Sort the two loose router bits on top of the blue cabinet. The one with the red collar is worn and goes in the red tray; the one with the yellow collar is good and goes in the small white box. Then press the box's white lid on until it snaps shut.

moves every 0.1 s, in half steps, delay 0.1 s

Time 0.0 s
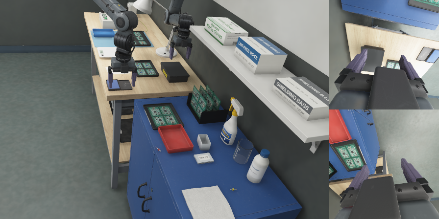C534 R474663534500600500405500470094e422562576 L546668638500600500405500470094e532636724

hold
B500495500
B500482500
B500466500
B500455500
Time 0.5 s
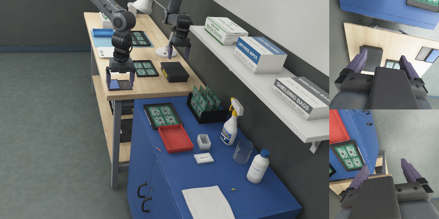C534 R468663532500600500405500470094e415562573 L539668636500600500405500470094e525636721

B500454500
B500462500
B500478500
B502493499
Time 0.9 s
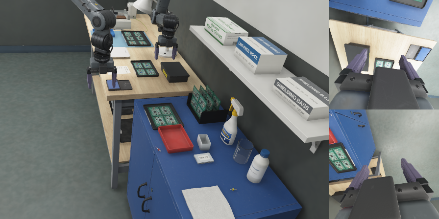C534 R451663527500600500405500470094e400562568 L522668630500600500405500470094e510636716

B507500498
B516499496
B525496494
B534494493
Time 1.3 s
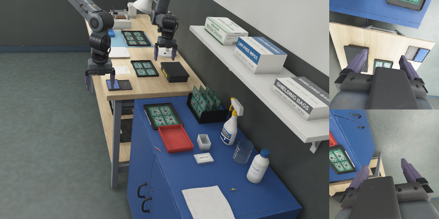C534 R451663521500600500404500471094e399562563 L524668624500600500404500471094e511636710

B541492491
B548490489
B554489488
B558488487
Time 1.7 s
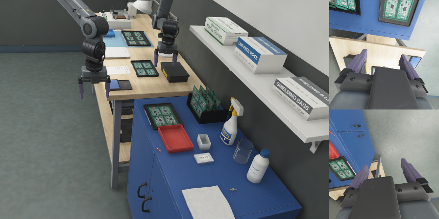C534 R448663497500600500403500474094e398562544 L524668597500600500403500474094e514636687

B562487486
B565487485
B567487484
B568486484
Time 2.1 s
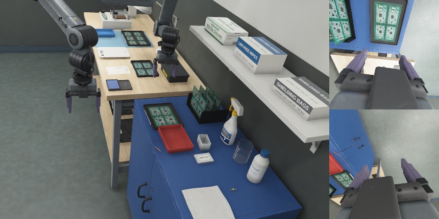C534 R443663472500600500402500478094e395562518 L523668569500600500402500478094e518636656

B567486485
B564487486
B561488486
B557489487
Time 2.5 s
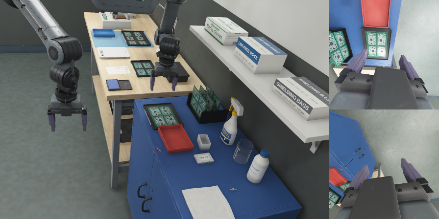C534 R436663444500600500402500483094e390562492 L521668537500600500402500483094e519636624

B552490488
B546491489
B539492491
B531494493
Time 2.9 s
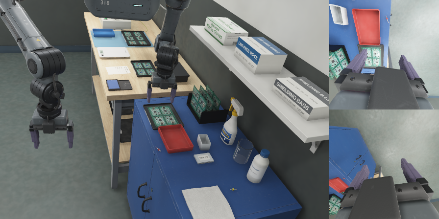C534 R431663424500600500401500486094e386562473 L518668514500600500401500486094e519636601

B523496495
B514497497
hold
hold
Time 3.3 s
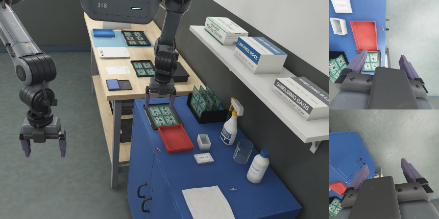C534 R429663417500600500401500487094e385562467 L517668506500600500401500487094e519636593

hold
hold
hold
hold
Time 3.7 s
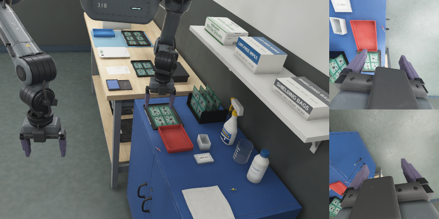C534 R429663418500600500401500487094e385562468 L517668507500600500401500487094e519636594

hold
R500510500e500510500 L500510500e500510500
R500526500e500526500 L500526500e500526500
R500542502e500540500 L500540502e500538500
R500550500e502546500 L500550500e502542502
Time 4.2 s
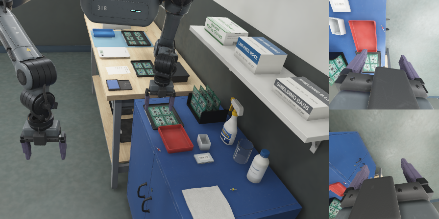C534 R429669418500600500401500487094e385567468 L517673507500600500401500487094e519641594

R500550500e502548500 L500552500e504542502
R500544500e500544500 L500544500e502542500
R500538500e500540500 L500538500e498542498
R500530498e498534500 L500528498e496542496
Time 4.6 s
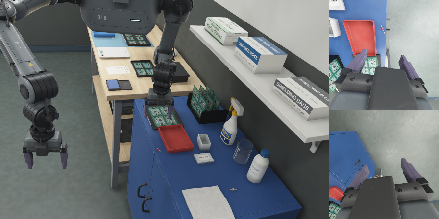C534 R429679418500600500401500487094e385577467 L518684507500600500401500487094e520650594

Re498520500 L500514500e496526496
R500502500
hold
L500502500
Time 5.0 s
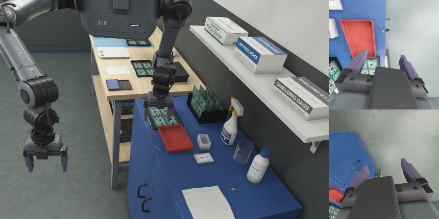C534 R429681418500600500401500487094e385580468 L517685507500600500401500487094e519654594

hold
hold
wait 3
L505522490500500500460
L511544479500496500460
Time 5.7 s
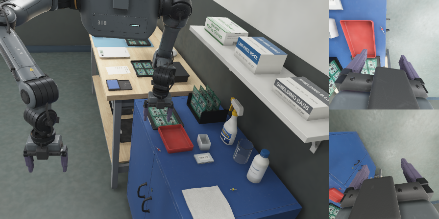C534 R429681418500600500401500487094e385580468 L517686506500600500401500487094e520654593

L516558471500476500460
L516566467500456500500
L516570467498446500500
L514568471498442500460
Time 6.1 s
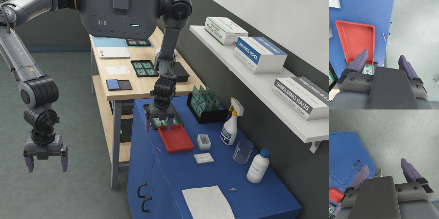C534 R429681418500600500401500487094e385580468 L521700500500600501406500465076e524656589

L512562477500446500460
L509554481500454500470
L505542490498470500500
L502532498498484500500
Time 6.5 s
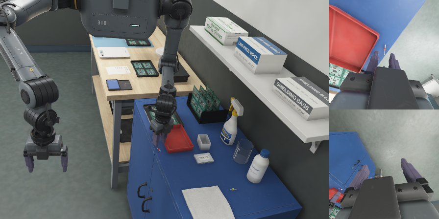C534 R429681418500600500401500487094e385580468 L523713495500600501426500433024e528657585

L500518500
hold
hold
hold
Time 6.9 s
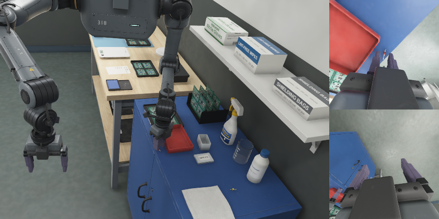C534 R429681418500600500401500487094e385580468 L523716495500600500429500429024e528657585

hold
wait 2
L496508504500498500500
L492514507500496498500
L494516506
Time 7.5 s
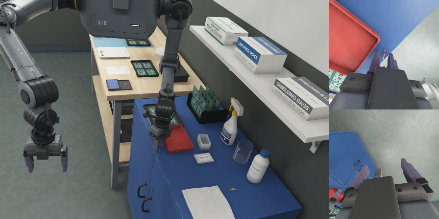C534 R429681418500600500401500487094e385580468 L522718496501600500430500428024e529656586

L500514502
hold
hold
L500500500500500502476
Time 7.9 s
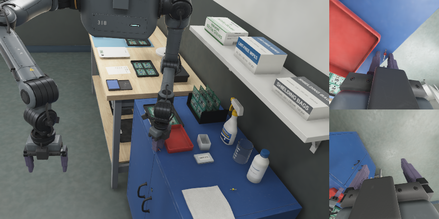C534 R429681418500600500401500487094e385580468 L523719496501600500430500428024e530656586

hold
L498500500500500500500
hold
hold
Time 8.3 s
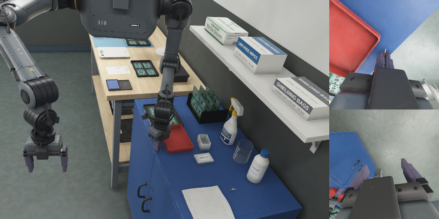C534 R429681418500600500401500487094e385580468 L522719496500600500430500428006e529656586

hold
L500498500
L500486500
L500472500
L500466500
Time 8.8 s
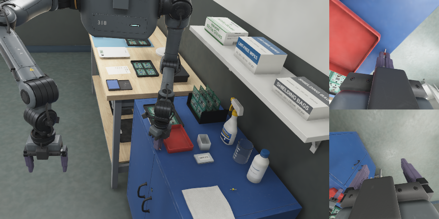C534 R429681418500600500401500487094e385580468 L522716496500600500430500428006e529656587

L500470500
L500482500
L500494500
hold
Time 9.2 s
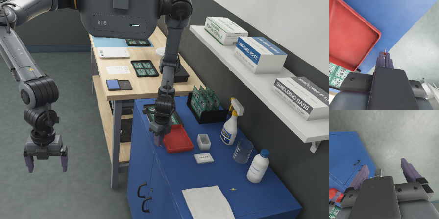C534 R429681418500600500401500487094e385580468 L522712496500600500430500428006e529656587

hold
L506480506
L517460517500498500500
L543464541500490500500
L568478564502484500500
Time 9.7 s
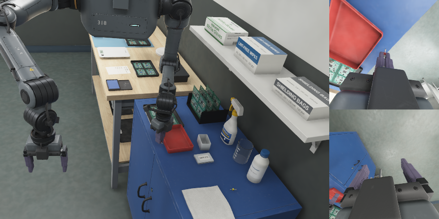C534 R429681418500600500401500487094e385580468 L525706499500600500431500427006e527655591

L575494571502480500500
L566510564500478500500
L547526543500482498500
L526532524500488498500
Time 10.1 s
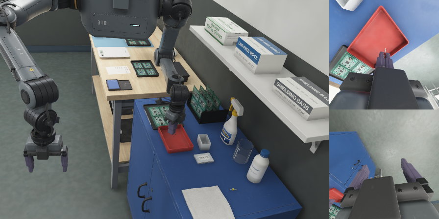C534 R429681418500600500401500487094e385580468 L540706513499600500443500418006e518650601

L513522509
hold
hold
hold
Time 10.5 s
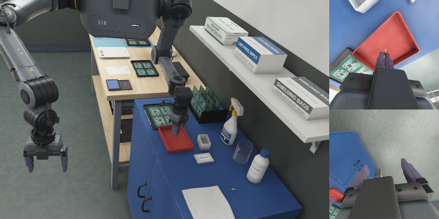C534 R429681418500600500401500487094e385580468 L542710515500600500446500416006e518650602

hold
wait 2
L500518500
L500536500500498500500
L500538500
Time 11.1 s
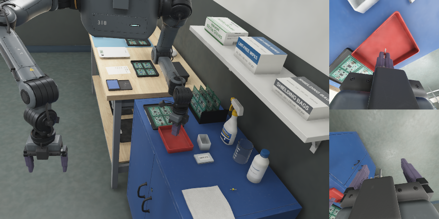C534 R429681418500600500401500487094e385580468 L542713515500600500446500416006e518650602

L500528500500500500514
L500516500
hold
hold
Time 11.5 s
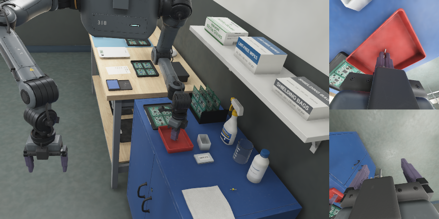C534 R429681418500600500401500487094e385580468 L542718515500600500447500415006e518650601

hold
hold
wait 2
L500472500
L504446494500498500504
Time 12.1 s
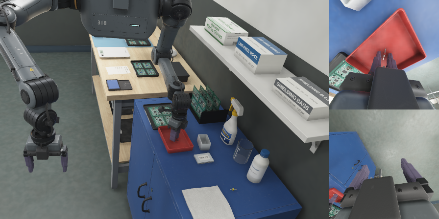C534 R429681418500600500401500487094e385580468 L542717515500600500447500415020e518650602

L526438468500490500500
L550444438500480500500
L568464415500474500500
L578486405500474500500
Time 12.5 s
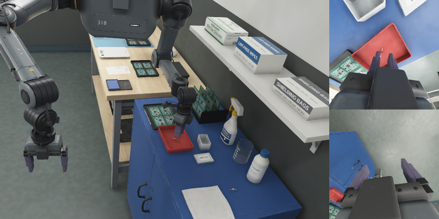C534 R429681418500600500401500487094e385580468 L550705506500600500456500410024e521656588

L581498400500474500500
L581500400500474498500
L582498402500474498500
R500500500 L582498402500474500500
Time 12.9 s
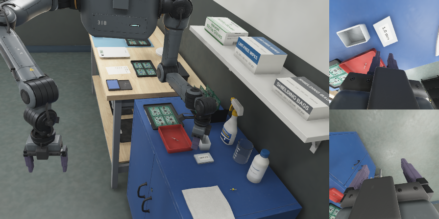C534 R429681418500600500401500487094e385580468 L570704482500600500477500403024e532659563

L580500402498474500500
L580500402498474498500
L576500409500476498500
L570502413500478498500
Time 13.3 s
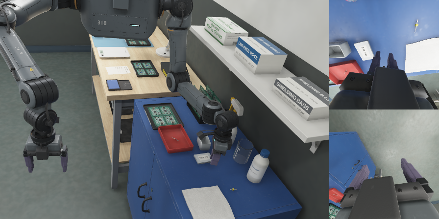C534 R429681418500600500401500487094e385580468 L585704463500600500494500400024e544653539

L561512424500480498500
L552524436498482498500
L537534455498484498500
L522542472500488498500
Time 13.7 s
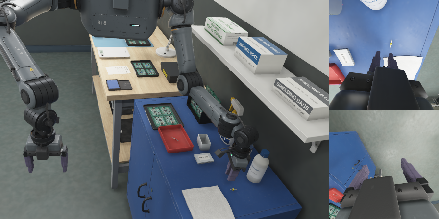C534 R429681418500600500401500487094e385580468 L598707447500600500509500400024e551643522

L509542489500494498500
L504534498498498500500
L500520500498498500500
hold
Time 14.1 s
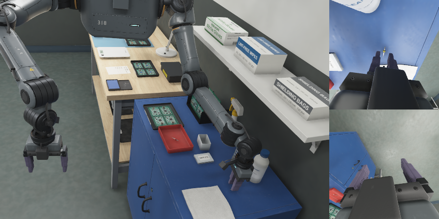C534 R429681418500600500401500487094e385580468 L600715445500600500514500401024e553640519

L498502500
hold
hold
hold
